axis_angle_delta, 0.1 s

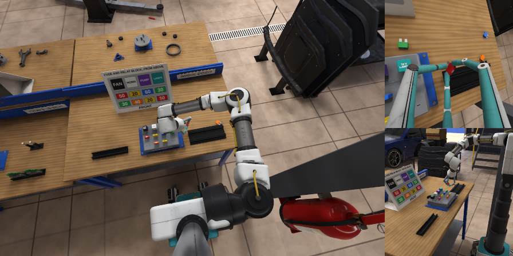R 532 -66 95, 38 -38 -84, -62 -78 7, 20, tips 0 -11 196, 18 4 198, -19 5 198. Base. Camera 37 -15 1139, 40 -7 -91, -18 -98 0

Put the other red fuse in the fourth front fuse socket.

position: -1.8 1.8 0.1; rotation: -0.23 0.21 0.95 24.2; gripper: 0.5; thumb: 0.0 -0.1 0.0; index: -1.5 -0.2 -0.4; middle: 1.4 -0.1 -0.4
base: 0.0 0.0 0.0
